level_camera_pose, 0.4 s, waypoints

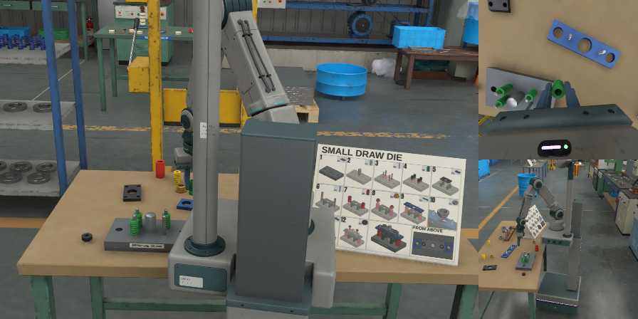R -116 669 1470, -5 98 17, 95 0 30, 24. Base. Camera 809, 1 37 93, 100 -3 0
R471667618495598517595500530024 B500500500

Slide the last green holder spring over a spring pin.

R454666592493598516592500539001
